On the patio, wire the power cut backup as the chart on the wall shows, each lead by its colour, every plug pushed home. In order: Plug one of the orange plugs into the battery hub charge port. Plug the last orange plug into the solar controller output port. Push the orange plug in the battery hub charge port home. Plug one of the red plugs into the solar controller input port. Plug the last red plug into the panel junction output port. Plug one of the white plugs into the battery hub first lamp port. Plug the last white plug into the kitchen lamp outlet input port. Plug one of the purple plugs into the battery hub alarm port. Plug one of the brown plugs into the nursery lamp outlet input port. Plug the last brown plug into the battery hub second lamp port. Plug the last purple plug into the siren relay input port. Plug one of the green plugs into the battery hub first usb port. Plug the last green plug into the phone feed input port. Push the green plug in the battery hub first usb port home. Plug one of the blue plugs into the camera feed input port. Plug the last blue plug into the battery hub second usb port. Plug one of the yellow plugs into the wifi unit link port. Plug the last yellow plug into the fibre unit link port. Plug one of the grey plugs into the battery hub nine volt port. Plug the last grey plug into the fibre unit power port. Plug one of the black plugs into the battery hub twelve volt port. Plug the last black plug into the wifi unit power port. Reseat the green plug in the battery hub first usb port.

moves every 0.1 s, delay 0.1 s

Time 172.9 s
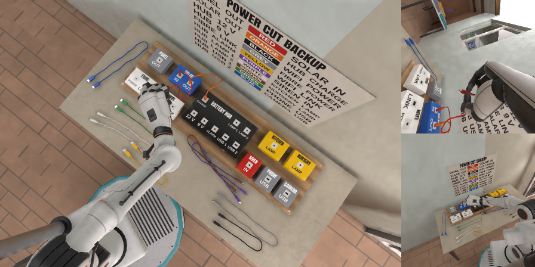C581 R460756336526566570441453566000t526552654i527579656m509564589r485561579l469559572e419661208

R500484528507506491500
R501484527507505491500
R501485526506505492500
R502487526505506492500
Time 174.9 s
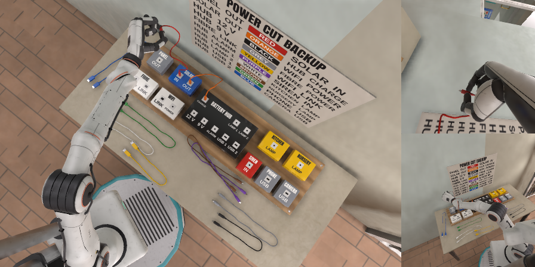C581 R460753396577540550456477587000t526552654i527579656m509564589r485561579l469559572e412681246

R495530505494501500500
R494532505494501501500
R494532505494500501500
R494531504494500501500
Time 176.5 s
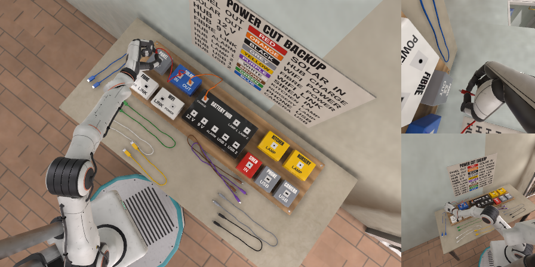C581 R451788389577549540458493590000t526552654i527579656m509564589r485561579l469559572e409690254

hold
R501499499
hold
R501499498
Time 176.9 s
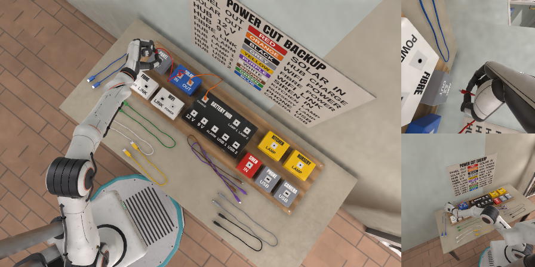C581 R451788389577550540458493590000t526552654i527579656m509564589r485561579l469559572e409690254

hold
R500500499
hold
R500501499
R500502499
R501505499500500499500
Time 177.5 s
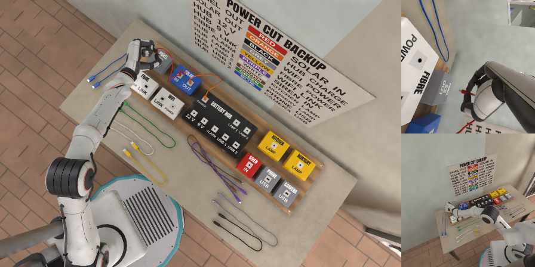C581 R451788388577550540458493590000t526552654i527579656m509564589r485561579l469559572e409690254

R501507499500500498500
R500509498500500498500
R500511498500501498500
R500512498500501497500
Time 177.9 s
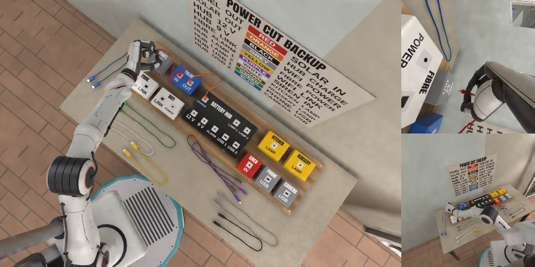C581 R451790388578548540458494591000t526552654i527579656m509564589r485561579l469559572e409691255

R500512499501500497500
R500510499501500497500
R500510499500500498500
R500508499500500498500
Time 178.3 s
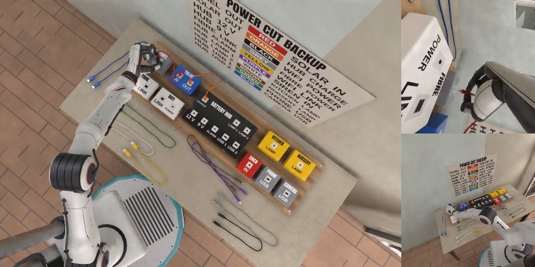C581 R451795388580545539459495591000t526552654i527579656m509564589r485561579l469559572e408694258

R501506499
R501504499
hold
hold
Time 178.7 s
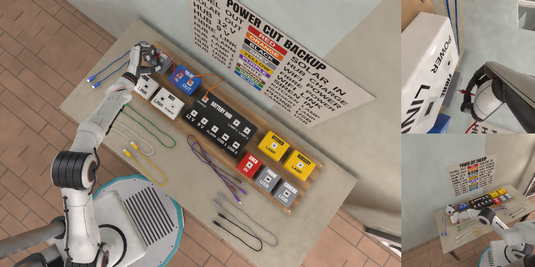C581 R452798388581543539459496591000t526552654i527579656m509564589r485561579l469559572e408696259

hold
hold
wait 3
R499501499
hold
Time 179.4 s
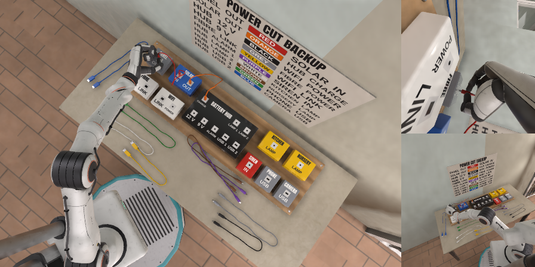C581 R452798388581543539458496591000t526552654i527579656m509564589r485561579l469559572e408696259

R500502499
hold
hold
R500501499
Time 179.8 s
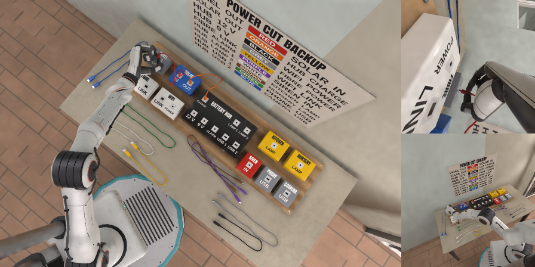C581 R451798388581543539458496591000t526552654i527579656m509564589r485561579l469559572e408697259

hold
R500502499
hold
R500502498
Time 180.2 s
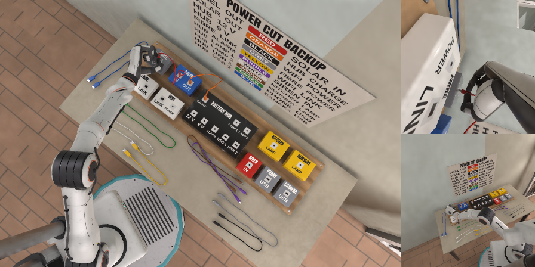C581 R451799388581543539458496591000t526552654i527579656m509564589r485561579l469559572e408697259

R500502498
R500503499
hold
R500500499
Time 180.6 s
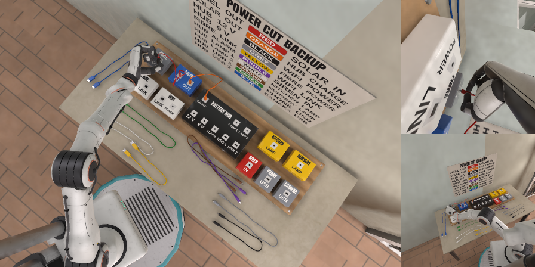C581 R451799388581543539458496591000t526552654i527579656m509564589r485561579l469559572e408697260

hold
hold
hold
hold
hold
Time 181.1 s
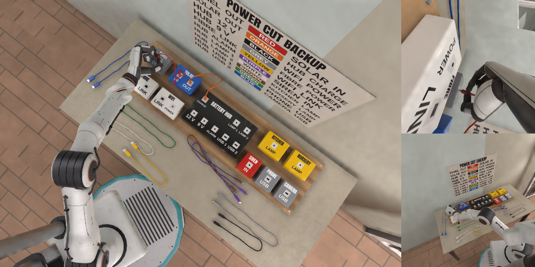C581 R451799388581543539458496591000t526552654i527579656m509564589r485561579l469559572e408697259

R501500499
R501501499
R501503499
R500504499
R500504498
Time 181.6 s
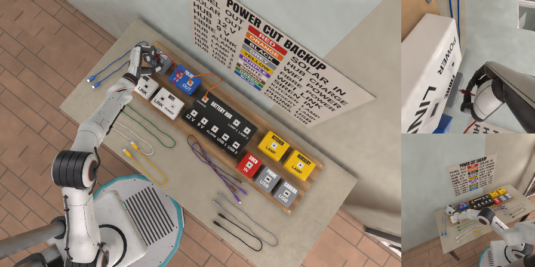C581 R451799388581543539458496591000t526552654i527579656m509564589r485561579l469559572e408697260

R500504498
hold
hold
R501504498
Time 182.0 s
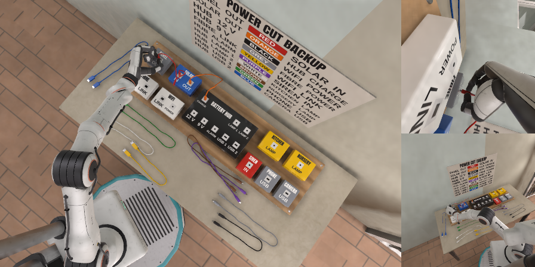C581 R451799388581543539458496591000t526552654i527579656m509564589r485561579l469559572e408697260

hold
hold
R500504499
Rt501509496i501491495r500501500
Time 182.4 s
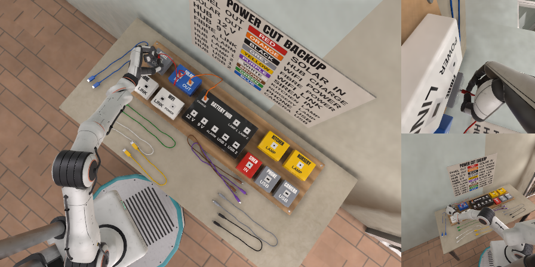C581 R452799388581543539458496591000t526552654i527579656m509564589r485561579l469559572e409697260

R500506498t502514493i502486492m500500501
R500509498t502515493
R500510498i503485492
R501510497m500500499
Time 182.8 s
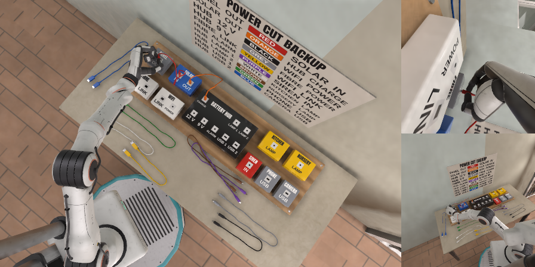C581 R451800388581543539458496591000t524553653i527579656m509564590r486561580l469559572e408698260

R501510496
R501510496
R501510496
R501511496
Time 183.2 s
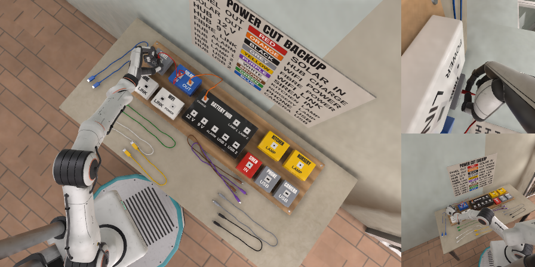C581 R451801388581543539459495591000t524554653i530579656m509564589r486561580l469559572e408698260

R501511496
R501512496
R501512496t506514493
R501512496
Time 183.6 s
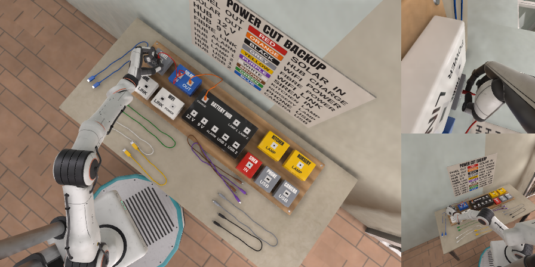C581 R451802388581543540458495591000t523554653i530579656m509564589r486561580l469559572e408699261

R501513496
hold
Rt504514494
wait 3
R500501500500500500500t504511495i499487493
Rt501504499i499495498
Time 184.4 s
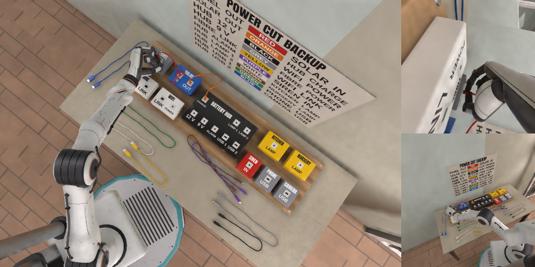C581 R451802388581543540458495591000t522554653i530579657m509564589r486561580l469559572e408699261

Rt500500499i500501500
R501501499t500499499i501502500
Rt501499500i501502500
Rt501498500i501502500
Rt501495501i500506500m500499502r500499501l500499501
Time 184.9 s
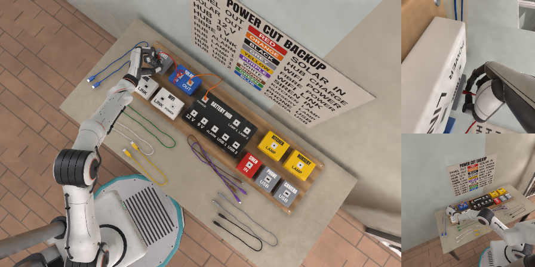C581 R451802388581543540458495591000t521552653i530581657m509564589r486561580l469559572e408699261

Rt501491501i497509500m500499508r500496504l501498505
Rt502494501i497506500m500499508r500496506l500498504
Ri496502500m500500509r500498508l501498508
R500501499i497500500m500500508l501499505
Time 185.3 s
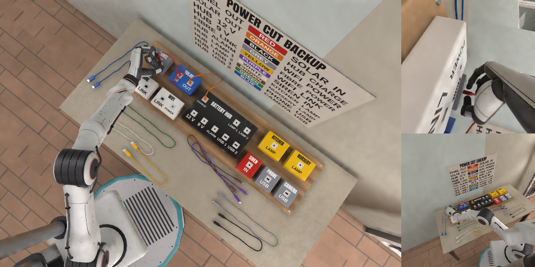C581 R451802388581543540458495591010t523544654i528589657m509562596r486557584l469557576e408699261

R500504497499500500500m500499507r500500503l501500504
R500507496i499500500r500500503l500500503
R499504496r500500503
R497500497m500500501r500500503l500500502
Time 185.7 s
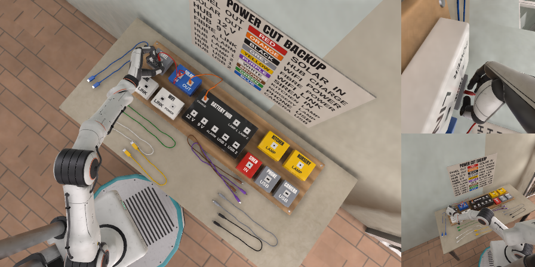C581 R451803387581543539458496591010t524544654i525589657m509561604r486557590l469556582e408699261

R494498496r500500502l501500501
R492498495
R491496495r500500501
R489495495
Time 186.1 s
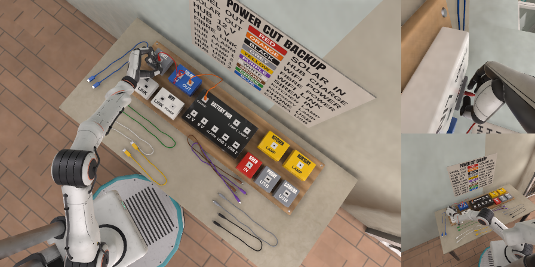C581 R449803386581543539458496591010t524544654i525589657m509561605r486557593l470556584e407698260

R488493494
R489490494
R493493495
hold
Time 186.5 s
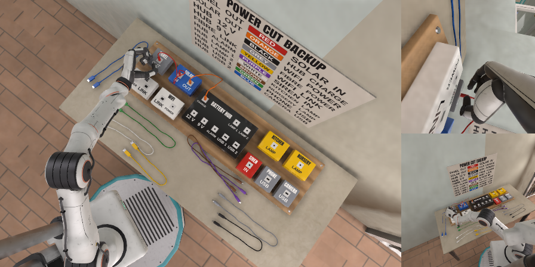C581 R444800384581543539458496591010t524544654i525589657m509561605r486557594l470556584e405695258

hold
hold
R497496498500500502500t501502500i500499500
R493491496502500504500i500498499m500501500r500500499
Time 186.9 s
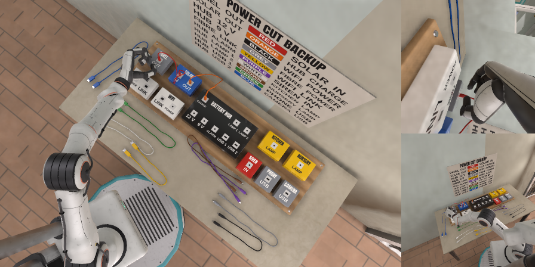C581 R443799383581544539458496591010t524544654i525589657m509561605r486557594l470556584e404694258

R487484493504500508500i500499500r500500501
R483481490505500512500t500502499i500497499m500500499r500500499
R479477488505501515500t500504498i501495498m500500496r500500496l500500496
R477479486505501516500t500499501i500500501m500500501r500501500l500500501
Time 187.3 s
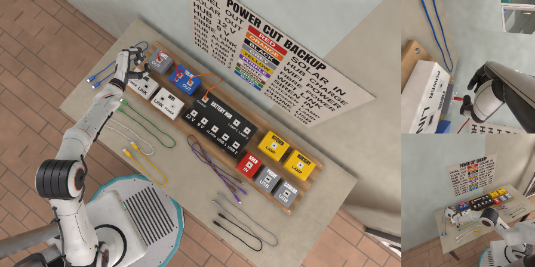C581 R437792381574552542460484590006t525547654i525587656m509562604r486557593l470556584e403688253

R478483483504501517500i500502501r500500502
R480490480503502518500l500500502
R481495479502503519500
R482499479501503518500
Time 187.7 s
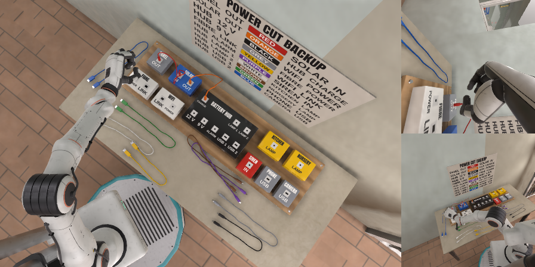C581 R426786373559567544468469590008t525546655i525588657m509562606r486557594l470556585e402678244

R482501478500503518500
R481501477500503518500
R481501477500503518500
R481502477499504518500
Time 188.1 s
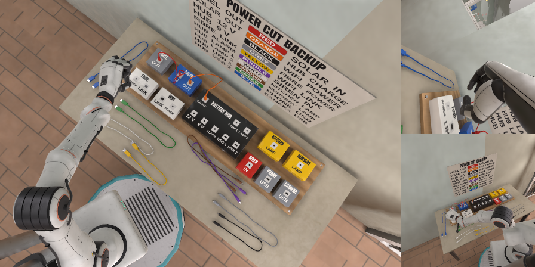C581 R417787364542580543481461590008t525545655i525588657m509562606r486557594l470556584e401672236

R482504477499504519500
R482503477499504518500
R483503477498505518500
R483503478497505518500
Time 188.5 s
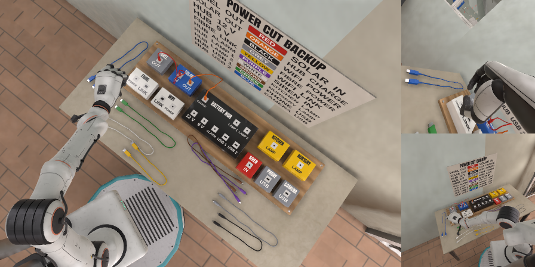C581 R408788354521589541497459591008t525545655i525588657m509562606r486557594l470556584e401668229

R482507477496505518500
R481510477496505517500
R480513476495505516500
R480516475494506516500
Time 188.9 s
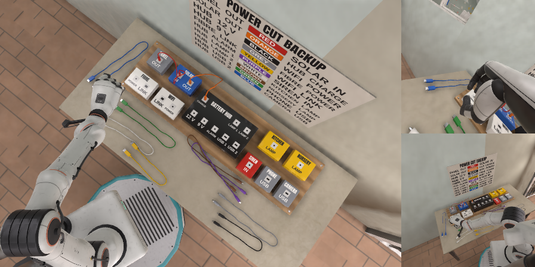C581 R398791344500594535515465592008t525545655i525588657m509562606r486557594l470556584e400665223

R479518474493506516500
R479519474493506516500
R479519475492507516500
R480520475492507515500
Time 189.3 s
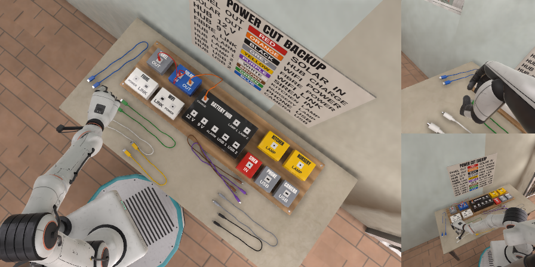C581 R388798332481594527530479593008t525545655i525588657m509562606r486557594l470556584e399664221

R482518478492506513500
R484517480493505511500
R488512485495504508500
R493508490496503505500
